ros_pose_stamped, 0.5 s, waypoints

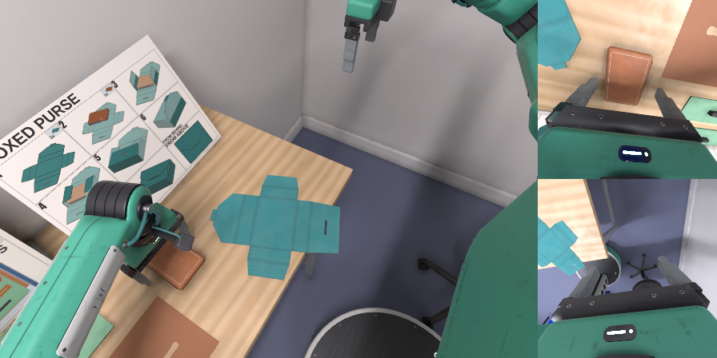R 444 -459 248, 0 0 -100, 0 -100 0, 110. L 607 66 45, 1 0 -100, 0 100 0, 108. Base. Camera 275 134 645, 34 -46 -82, -85 -52 -6
right_pose: {position: {x: 0.4437, y: -0.4587, z: 0.2483}, orientation: {x: -1.000, y: -0.001, z: 0.001, w: 0.001}}
right_gripper: {position: 0.1100}
left_pose: {position: {x: 0.6066, y: 0.0663, z: 0.0448}, orientation: {x: 0.001, y: 1.000, z: -0.001, w: 0.003}}
left_gripper: {position: 0.1078}
base: {forward: 0.0000, left: 0.0000, turn_left: 0.000}

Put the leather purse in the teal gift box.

right_pose: {position: {x: 0.4438, y: -0.4587, z: 0.2478}, orientation: {x: -1.000, y: 0.000, z: 0.001, w: 0.001}}
left_pose: {position: {x: 0.6063, y: 0.0641, z: 0.0242}, orientation: {x: 0.010, y: 1.000, z: 0.000, w: 0.000}}
base: {forward: 0.0001, left: -0.0002, turn_left: 0.000}
